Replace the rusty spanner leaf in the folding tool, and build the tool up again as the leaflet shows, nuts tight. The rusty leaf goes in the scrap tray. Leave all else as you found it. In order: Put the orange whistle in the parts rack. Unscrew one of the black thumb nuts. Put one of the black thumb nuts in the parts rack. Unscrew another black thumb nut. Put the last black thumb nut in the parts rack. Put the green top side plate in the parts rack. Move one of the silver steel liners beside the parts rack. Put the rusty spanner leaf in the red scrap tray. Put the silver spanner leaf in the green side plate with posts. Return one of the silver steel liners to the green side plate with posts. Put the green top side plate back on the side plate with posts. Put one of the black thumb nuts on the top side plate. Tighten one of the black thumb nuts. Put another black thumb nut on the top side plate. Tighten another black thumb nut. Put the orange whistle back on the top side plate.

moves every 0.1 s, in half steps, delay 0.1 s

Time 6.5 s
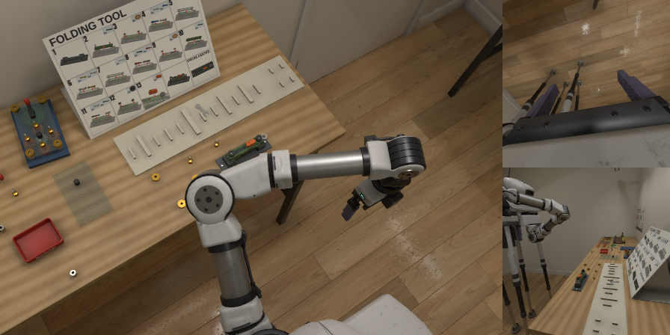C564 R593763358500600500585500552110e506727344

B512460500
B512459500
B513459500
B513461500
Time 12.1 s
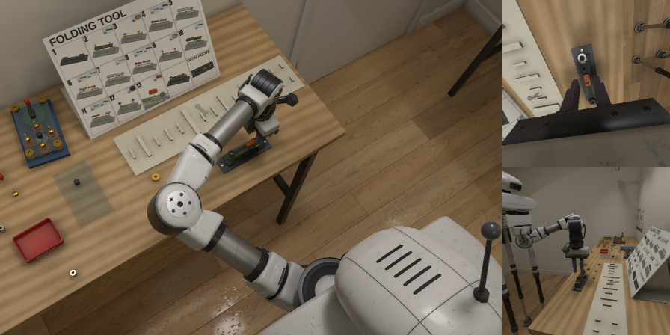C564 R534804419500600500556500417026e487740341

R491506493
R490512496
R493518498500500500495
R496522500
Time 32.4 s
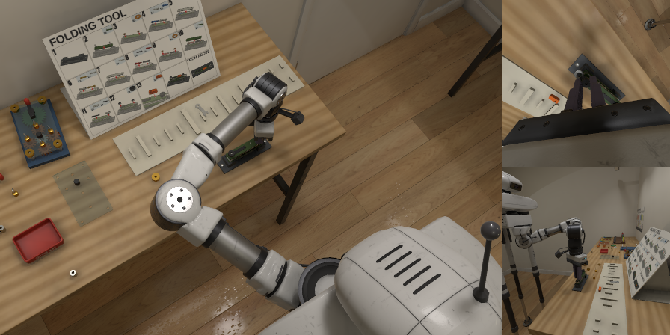C564 R538810422500600500511500401015e488746346

R500498500500436500507
R500498500500478500500
hold
hold
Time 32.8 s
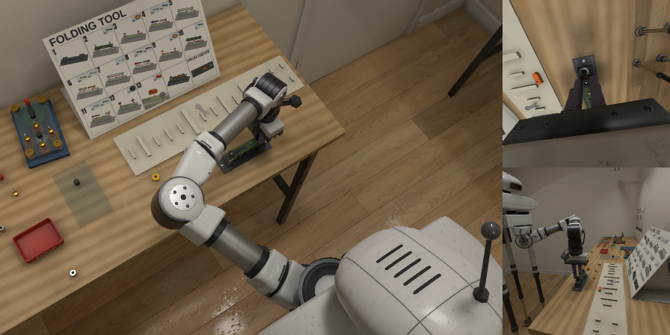C564 R538810422501600500557500418015e489743345

hold
R500502500500508500500
R500502500500546500500e494518500
R499500498500588500500
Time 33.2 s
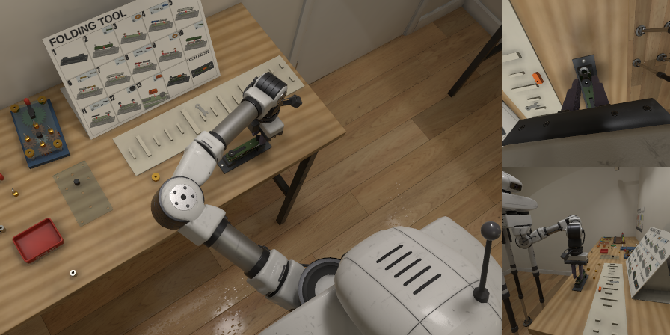C564 R538810422501600500555500417022e489743345

R500500500500606500500
R500500500501610502500
R500500500500612500500
R500500500500612500500
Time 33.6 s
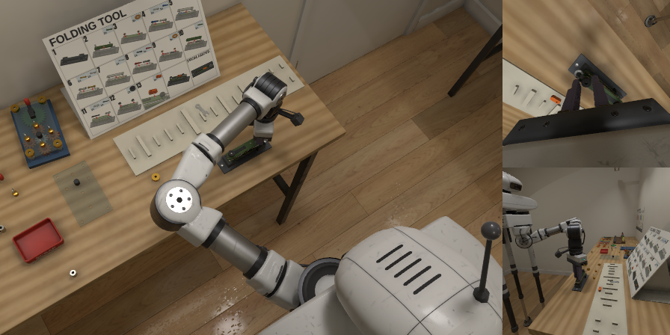C564 R538810421500600500486500401022e487748346

R500500500500612500500
R502500499500612500500e498524505
R500500500500610500500
R500502500500610500500
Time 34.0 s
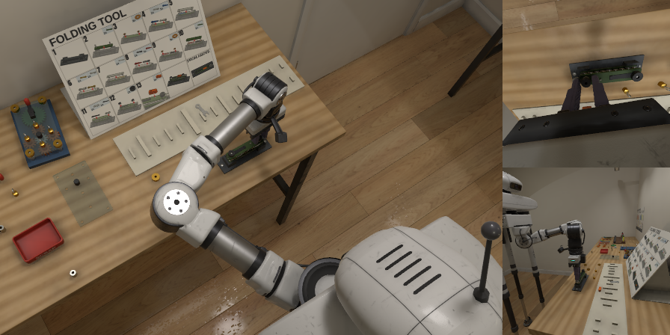C564 R538810421500600500412500453022e486754346

R500500500500612500500
R500500500500612500500
R500500500500612500500
R500500500500612500500
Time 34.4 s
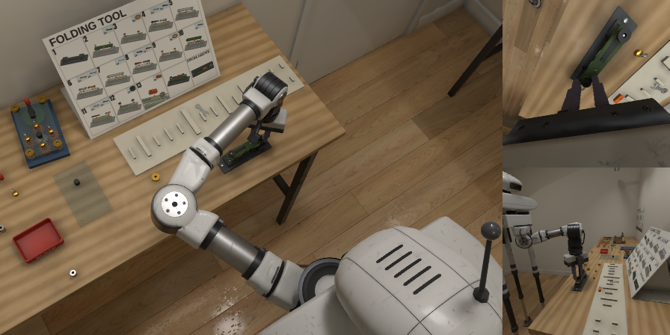C564 R538810420500600500403500524022e486756347

R500500500500610500500
R500500500500610500500e499518503
R501500502500612500500
R499502503500612500500
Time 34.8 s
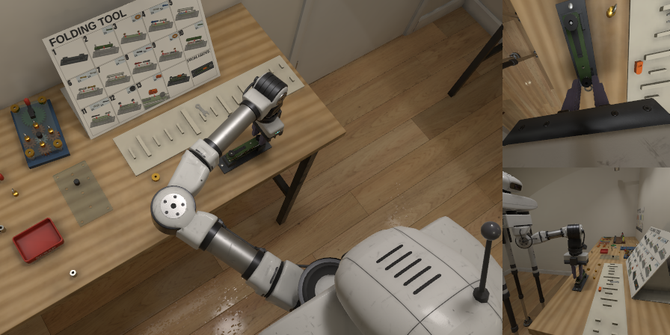C564 R537810420500600500453500588022e486759347

R498502501500610500500
R500500500500610500500
R500498500500612500500
R500500500500612500500
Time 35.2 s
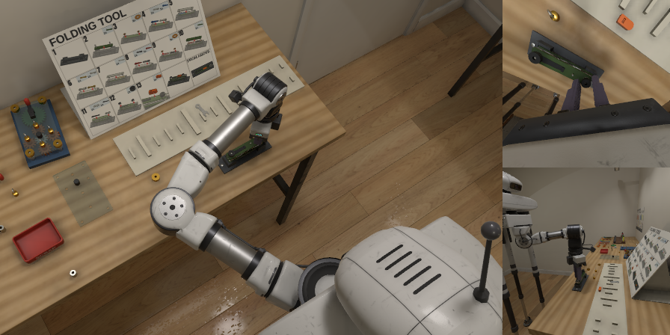C564 R537810421500600500533500594022e486762348

R498500501500612500500e501514504
R497500499500612500500
R499502498500610500500
R500500500500602500500
